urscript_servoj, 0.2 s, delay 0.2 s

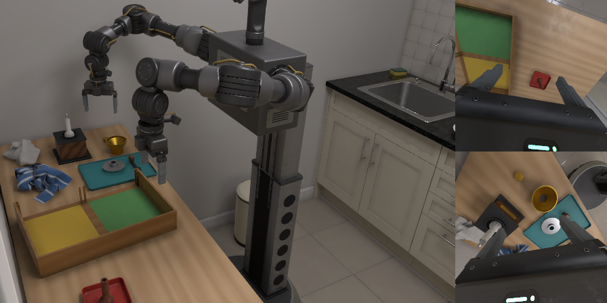R joints 112 63 -121 102 -76 6 70, 467 -486 213, 1 0 -100, -84 54 -1, 110. L joints 113 29 -105 98 -84 20 157, 537 233 327, 0 0 -100, 0 100 0, 110. Torso joints 887. Base. Camera 957 1264 1010, -48 -73 -49, -85 52 5
servoj([1.9469, 1.0974, -2.1192, 1.7824, -1.3263, 0.1121, 1.2236]) # right
rq_move(0) # right
servoj([1.9790, 0.5141, -1.8385, 1.7099, -1.4624, 0.3423, 2.7378]) # left
rq_move(0) # left
set_torso([0.887])
set_base([0.000, 0.000, 0.0000])

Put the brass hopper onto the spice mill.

servoj([1.7535, 1.1579, -2.1358, 1.9139, -1.1706, -0.0595, 1.2938]) # right
servoj([1.9784, 0.5149, -1.8392, 1.7098, -1.4618, 0.3412, 2.7370]) # left
set_base([0.000, 0.000, 0.0002])
